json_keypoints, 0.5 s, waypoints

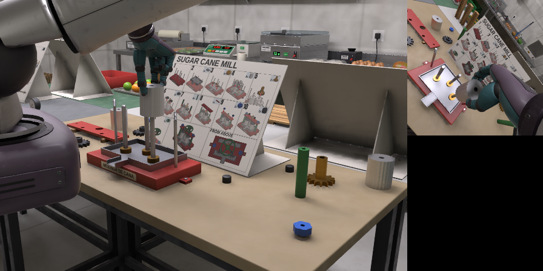R 434 285 221, 1 -2 -100, 83 56 0, 50, tips 14 13 125, 24 77 125, 6 79 126, -10 42 56, -22 42 51. Base. Camera -14 -616 391, 53 80 -28, 83 -55 1
{"arm": {"points": [432.1, 287.1, 340.7, 404.9, 265.1, 220.7, 462.5, 304.5, 220.7], "thumb": [14.1, 13.2, 124.5], "index": [23.6, 77.3, 125.2], "middle": [6.3, 78.6, 125.5], "ring": [-9.8, 42.5, 56.0], "little": [-22.1, 42.3, 50.7]}, "base": [0.0, 0.0, 0.000]}

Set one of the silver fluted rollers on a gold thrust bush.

{"arm": {"points": [431.8, 287.1, 278.1, 410.6, 269.1, 158.2, 456.3, 300.4, 158.2], "thumb": [15.2, 38.1, 120.4], "index": [22.3, 66.6, 124.3], "middle": [6.2, 65.2, 122.2], "ring": [-9.9, 42.6, 55.8], "little": [-21.8, 42.3, 50.6]}, "base": [0.2, -0.2, 0.000]}
